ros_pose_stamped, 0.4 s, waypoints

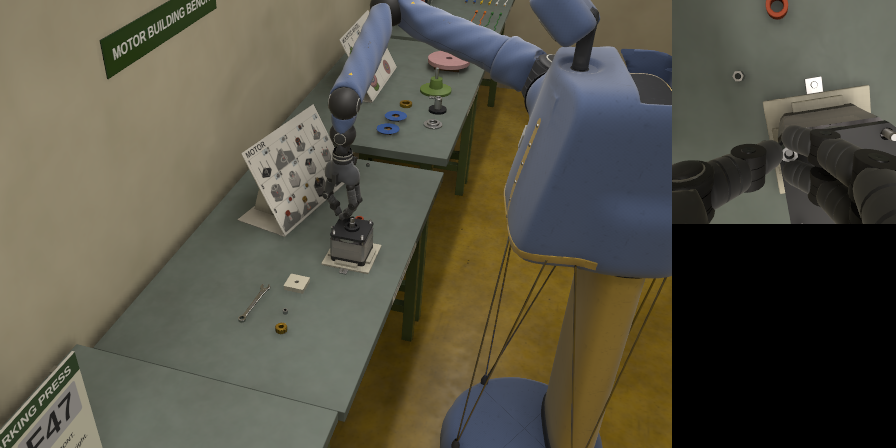R 649 -129 129, 1 0 -100, -92 40 0, 0, tips 0 -13 177, 15 7 178, -15 10 177. Base. Camera 416 1676 1319, 11 -82 -56, -99 -14 0
pose: {position: {x: 0.6491, y: -0.1286, z: 0.1291}, orientation: {x: -0.550, y: 0.835, z: 0.000, w: 0.004}}
gripper: {position: 0.0000}
thumb: {thumb_x: 0.0000, thumb_y: -0.0125, thumb_z: 0.1767}
index: {index_x: 0.0152, index_y: 0.0074, index_z: 0.1777}
middle: {middle_x: -0.0152, middle_y: 0.0102, middle_z: 0.1775}
base: {forward: 0.0000, left: 0.0000, turn_left: 0.000}

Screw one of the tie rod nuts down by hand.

pose: {position: {x: 0.6461, y: -0.1306, z: 0.1294}, orientation: {x: -0.191, y: 0.982, z: -0.002, w: 0.000}}
thumb: {thumb_x: 0.0000, thumb_y: -0.0077, thumb_z: 0.1749}
index: {index_x: 0.0152, index_y: 0.0066, index_z: 0.1768}
middle: {middle_x: -0.0152, middle_y: 0.0085, middle_z: 0.1765}
base: {forward: -0.0001, left: -0.0001, turn_left: 0.000}
